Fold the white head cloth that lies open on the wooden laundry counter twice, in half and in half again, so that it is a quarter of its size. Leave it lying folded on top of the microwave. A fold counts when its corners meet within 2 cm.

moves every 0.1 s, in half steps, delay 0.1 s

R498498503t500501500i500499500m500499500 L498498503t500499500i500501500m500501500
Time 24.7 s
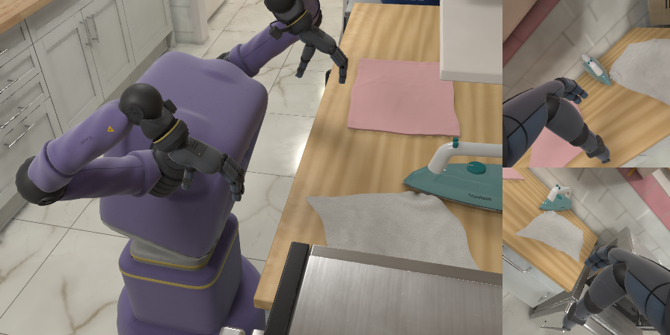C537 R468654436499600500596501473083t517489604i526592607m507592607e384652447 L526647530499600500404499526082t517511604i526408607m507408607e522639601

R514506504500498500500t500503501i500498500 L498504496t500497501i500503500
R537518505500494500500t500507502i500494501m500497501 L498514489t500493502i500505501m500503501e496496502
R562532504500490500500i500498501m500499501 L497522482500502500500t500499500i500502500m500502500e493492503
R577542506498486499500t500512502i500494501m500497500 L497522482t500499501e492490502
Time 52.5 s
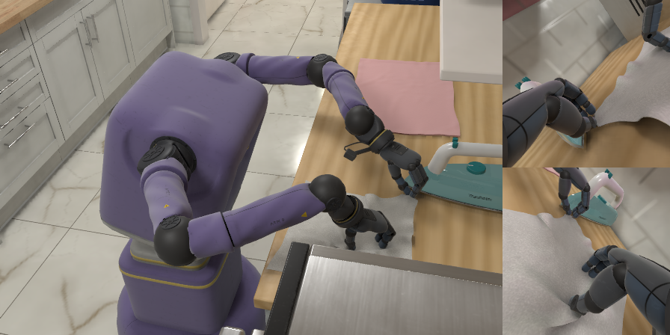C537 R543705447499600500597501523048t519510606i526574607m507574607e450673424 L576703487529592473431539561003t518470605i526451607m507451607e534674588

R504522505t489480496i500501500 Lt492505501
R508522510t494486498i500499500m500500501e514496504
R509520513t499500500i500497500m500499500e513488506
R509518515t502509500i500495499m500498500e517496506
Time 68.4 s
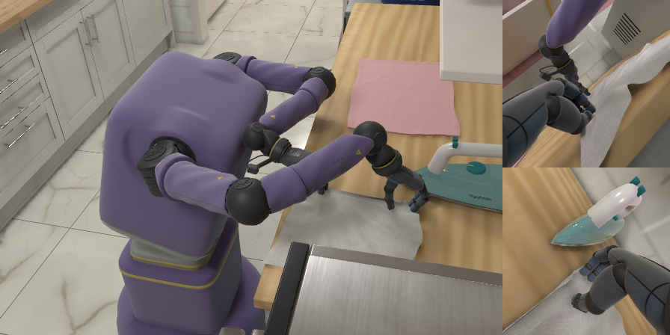C537 R569705475493599486600506498034t517515605i526564606m507564606e483668444 L523706496550581468431559542000t517458601i526451607m507451607e531681580

R498526499i500523503 L474522512t500510504i500505498m500503499
L474522512t501505502i500507497m500504498
Ri500523502 L475520510t501504502i500510496
Ri500523502 L477520509
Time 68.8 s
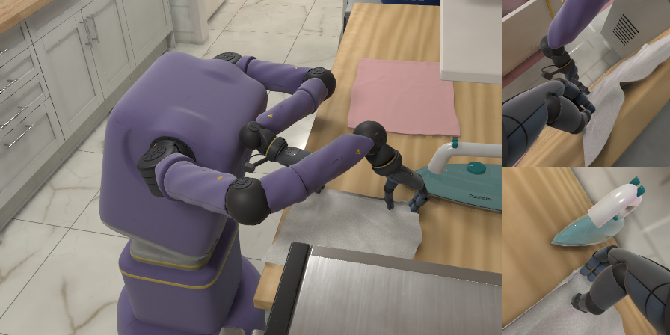C537 R569705475493599486600507498034t517515605i526564606m507564606e483668444 L520706498549581468431558542000t517455600i526447608m507447607e531681580

Ri500523502 L479520510t500508503i500510496
L482520510t500511504i500508497m500506498
Ri500524501
hold
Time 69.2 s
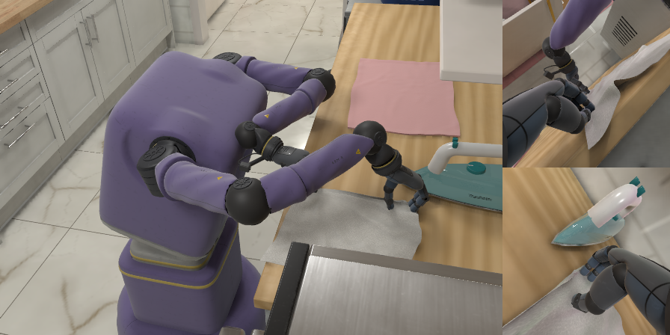C537 R569705475493599486600507498034t517515605i526564606m507564606e483668444 L518707500549581468431559542000t518454599i526445608m507445608e531681580

hold
R501526498 L500514496
Ri500525501e507500507 L513510487
R501524498 L521508482t500511505
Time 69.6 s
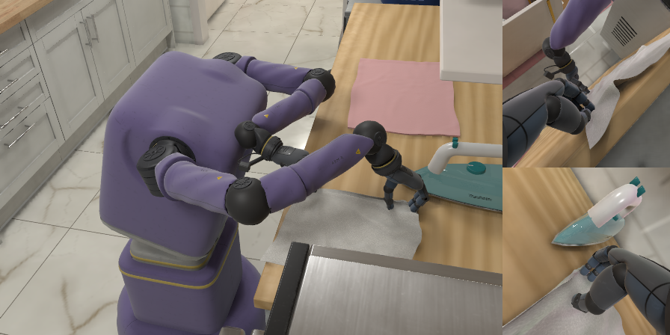C537 R569705475493599486600507498035t517515605i526565606m507565606e483667444 L518706499549581469431558543000t517455599i526446608m507446608e531681580

L525506483t500509504i500508497m500506498
R503522499 L527504484t500507504i500507498
R503520499 L530500483t500506503i500506498m500504499
L530498483t500504502i500506497
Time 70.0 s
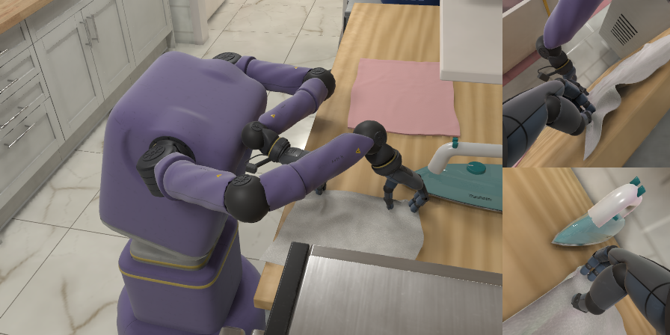C537 R569704475493599486600507498036t517515605i526566607m507566607e483667444 L523706495548582469431557544000t517458601i526452606m507452606e531681580

R501518498 L528496482t500502502i500507497m500503499e501494503
L528494482
R500516500 L526490486t500503502i500505498
R498506499e512526503 L514492492t500504502i500503499
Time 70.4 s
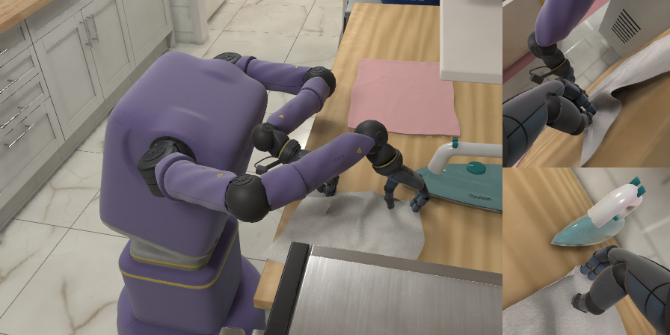C537 R569704475492599486600508498038t517515605i526568607m507568607e483667444 L529705491548583470430556544000t517460602i526453606m507453606e531680580

R498496496i500521501e518542502 L506496499t500505502m500501500
R498496496i500517500e512528503 Lt500509503i500497500m500497500
R498496503500500500500i500513500e502498504
Ri500510500e501496503
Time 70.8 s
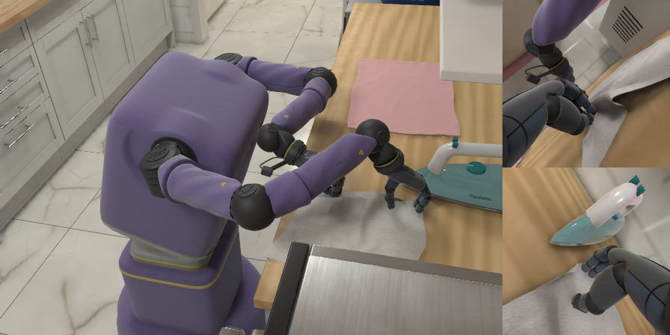C537 R569704475491599486600509498045t517514605i526575608m507575608e484671444 L531704490548583470430556544000t517464604i526452606m507452606e531680580

Ri500501500 Lt500506502
Ri500494499 Lt500507502
R499498502i500492499
Ri500494499 Lt500508502
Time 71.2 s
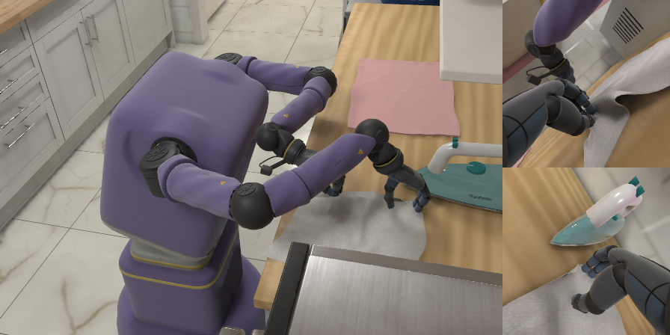C537 R569704475491599486600509498041t517514605i526570607m507570607e484671444 L531704490548582469431557544000t517466605i526450606m507450606e531680580

hold
Lt499509502
hold
R498492503 Lt499510502
R498482503e503488507 Lt499510502
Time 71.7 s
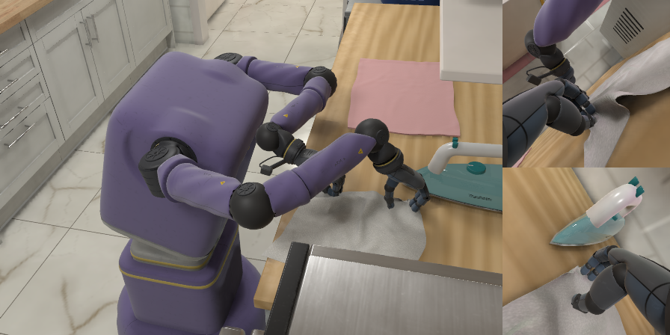C537 R569704475491599486600509498037t517514605i526566607m507566607e484671444 L531703490548582469431557544000t517466605i526450606m507450606e531680580

R493480503e495480504 Lt499511502
R488484504e496482502
R484490506e494488498 Lt499511502
R485498505e492496495 Lt500511502
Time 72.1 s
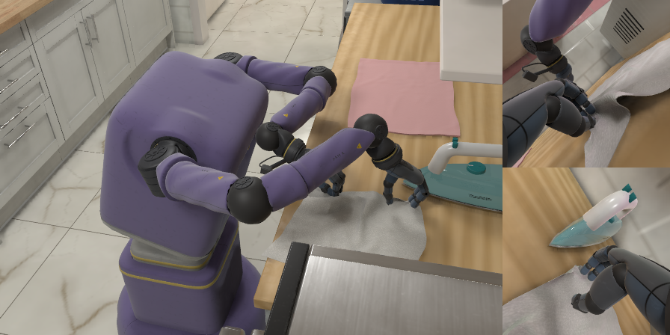C537 R567700475491599486600509498037t517514605i526566607m507566607e483666444 L531703490548582469431557544001t517467605i526450606m507450606e531680580

R489496502e498496499 L499504502
Re502500501
Lt500511503
hold
